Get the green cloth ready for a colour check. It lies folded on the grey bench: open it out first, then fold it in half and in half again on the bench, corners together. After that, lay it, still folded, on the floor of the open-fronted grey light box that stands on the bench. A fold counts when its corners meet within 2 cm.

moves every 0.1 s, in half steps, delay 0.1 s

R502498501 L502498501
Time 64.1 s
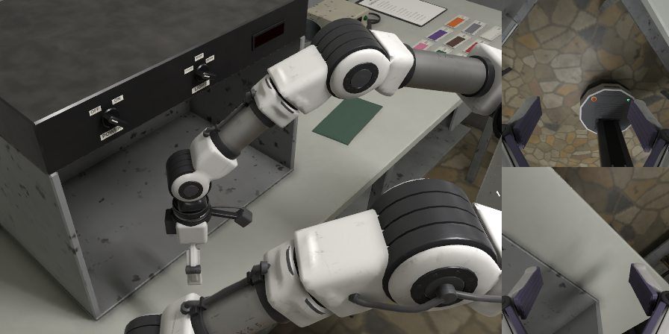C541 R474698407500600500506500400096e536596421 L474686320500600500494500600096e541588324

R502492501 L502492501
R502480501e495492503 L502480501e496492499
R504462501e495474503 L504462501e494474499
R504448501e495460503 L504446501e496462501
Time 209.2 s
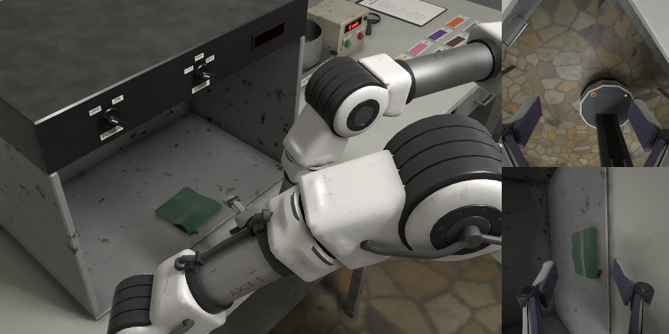C541 R492709446464550578540584464066e535606410 L474668320500600500494500600096e541570324

hold
hold
hold
hold
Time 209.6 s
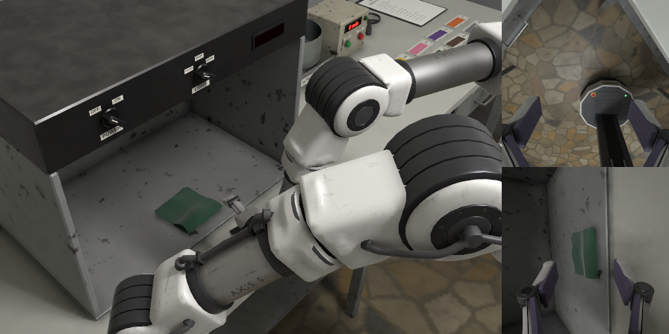C541 R492709446464550578540584464066e535606410 L474668320500600500494500600096e541570324

done
